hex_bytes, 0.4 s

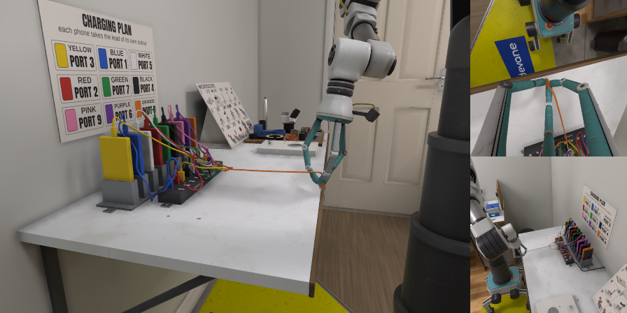R 200 243 699, -20 97 -12, -83 -23 -51, 1, tips 0 -11 197, 3 3 198, -4 3 198. Base. Camera 286, 0 25 97, 100 2 0

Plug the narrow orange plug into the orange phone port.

8227EA8128209DC4C7B1580081E7EF7D77E97D981B7E87D9800800800
